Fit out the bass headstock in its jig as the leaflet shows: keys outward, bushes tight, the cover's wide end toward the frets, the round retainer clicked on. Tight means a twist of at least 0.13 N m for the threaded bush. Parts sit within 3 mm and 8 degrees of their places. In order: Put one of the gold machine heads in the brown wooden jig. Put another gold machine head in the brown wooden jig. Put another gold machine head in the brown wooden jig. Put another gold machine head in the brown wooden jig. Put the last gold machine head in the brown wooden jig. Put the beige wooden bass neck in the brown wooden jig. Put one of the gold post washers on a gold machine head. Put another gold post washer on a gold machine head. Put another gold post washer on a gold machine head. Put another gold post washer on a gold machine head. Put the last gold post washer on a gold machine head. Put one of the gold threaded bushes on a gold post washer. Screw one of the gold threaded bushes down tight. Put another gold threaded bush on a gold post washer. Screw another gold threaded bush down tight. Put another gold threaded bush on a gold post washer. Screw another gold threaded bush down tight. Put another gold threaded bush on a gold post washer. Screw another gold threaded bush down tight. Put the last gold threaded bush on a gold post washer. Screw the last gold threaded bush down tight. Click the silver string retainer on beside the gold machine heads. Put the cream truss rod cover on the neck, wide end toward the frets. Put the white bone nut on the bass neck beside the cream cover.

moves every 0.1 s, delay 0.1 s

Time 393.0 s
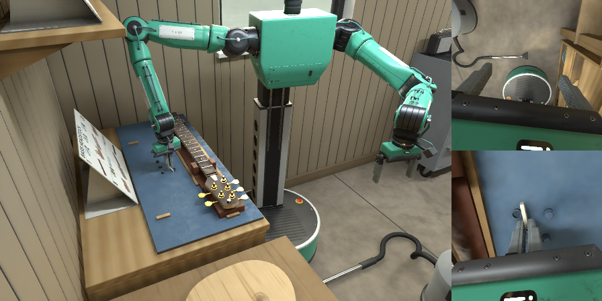C532 R435706545500600500416500445005e411571586 L633664463500600500402500480110e680620543

R501497501
R501487501
R501476501
R500473501
R501477501e502486511
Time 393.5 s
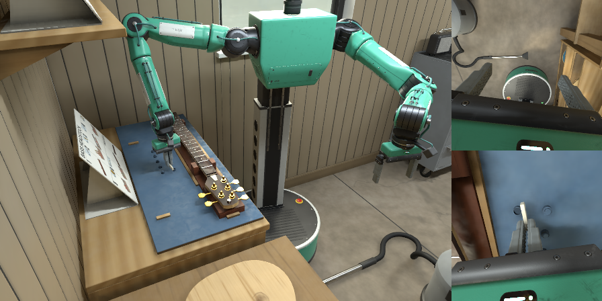C532 R435701545500600500416500445005e412566588 L633664463500600500402500480110e680620543

R501486501
hold
hold
hold
R501486501
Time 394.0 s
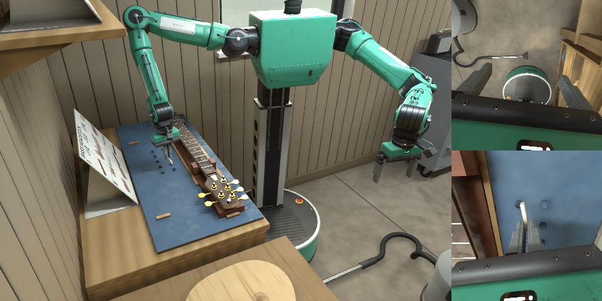C532 R435695545500600500416500445005e412562592 L633664463500600500402500480110e680620543

R503472500500498500500
R511469494500490500500
R521474487500482500500
R530484479500474500500
R535495474500468500500
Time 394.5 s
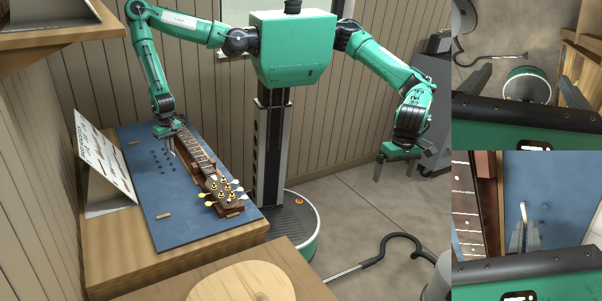C532 R440683542500600500425500434005e414556595 L633664463500600500402500480110e680620543

R538500472499466500500
R538499473499466500500
R539498473499466500500
R540498473499466500500
R538499473500466500500
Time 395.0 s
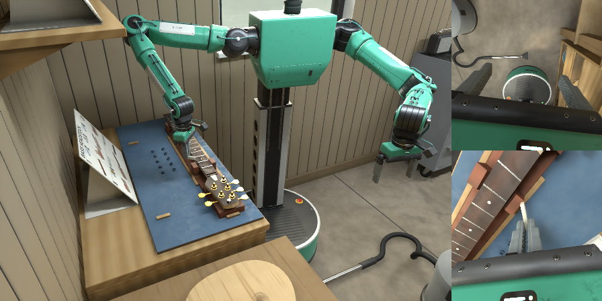C532 R458682528500600500473500404005e411572585 L633664463500600500402500480110e680619543

R536500474500467500500
R533501477499471500500
R526502482499477501500
R516509490499486501500
R507515497500495500500
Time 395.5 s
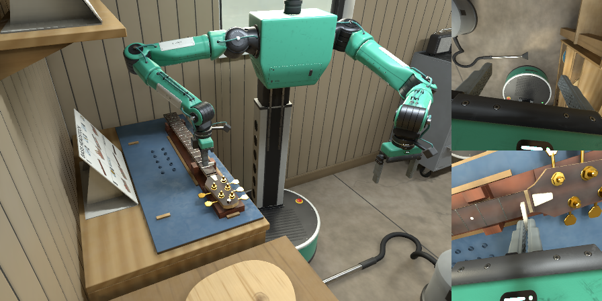C532 R478683514500600500535500406005e413595572 L633664463500600500402500480110e680620543

R502511501
hold
R501500501499500500500
R501499501
hold
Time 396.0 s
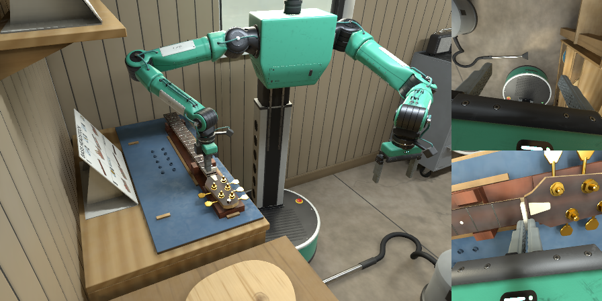C532 R480687513500600500539500408005e414599570 L633664463500600500402500480110e680620543

R501499502
R501504502
R500508502
R500509501
R501507501
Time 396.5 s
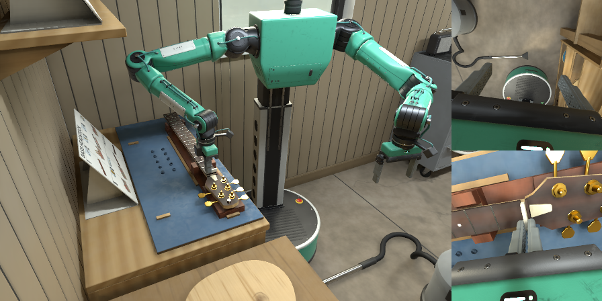C532 R480690513500600500539500408005e414600570 L633664463500600500402500480110e680620543

R501506501
R500505501
R500504501
hold
hold
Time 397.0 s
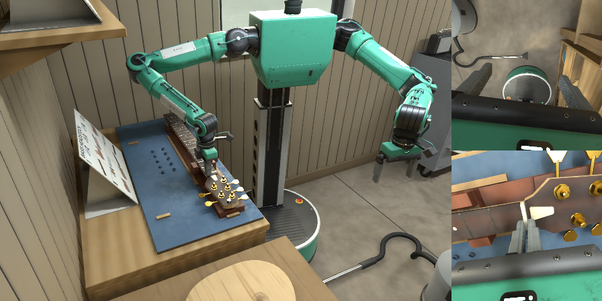C532 R480693513500600500539500408005e415602569 L633664463500600500402500480110e680620543

R501500501500500500515
R501500501500500500508
hold
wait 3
R501494501
R501483501
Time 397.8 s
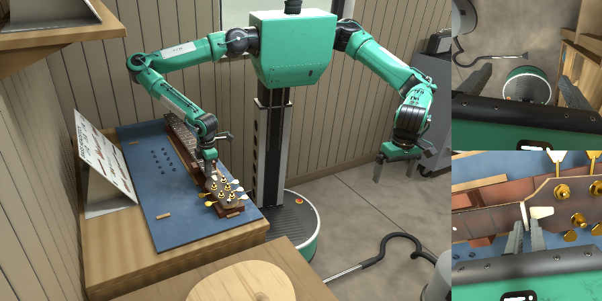C532 R480693513500600500539500408013e415602569 L633664463500600500402500480110e680620543

R502472500
R504466498
R509464493500500500540
R515464487500500500540
R519466484500500500540
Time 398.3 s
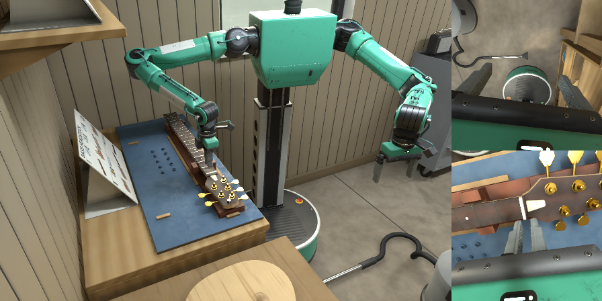C532 R481679511500600500539500408023e414597570 L633664463500600500402500480110e680619543

R519468483500500500535e509513479
R516473485e509512480
R513480490
R508488495
R503494498
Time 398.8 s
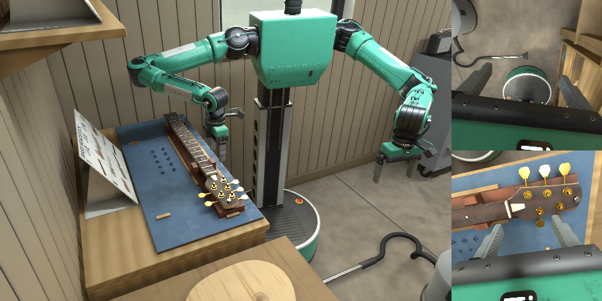C532 R490664503500600500539500408080e418603562 L633664463500600500402500480110e680620543

hold
R501499501
hold
hold
hold
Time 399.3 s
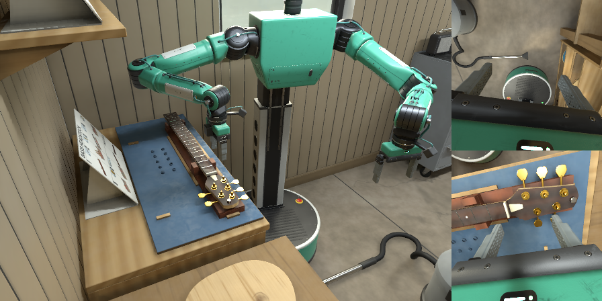C532 R491662502500600500539500408080e418604561 L633664463500600500402500480110e681620543

hold
hold
hold
hold
hold
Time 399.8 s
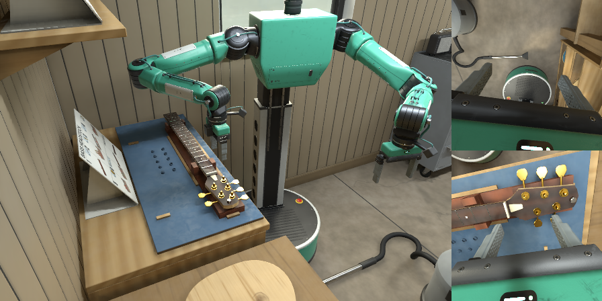C532 R491662502500600500539500408080e418604561 L633664463500600500402500480110e681620543

done
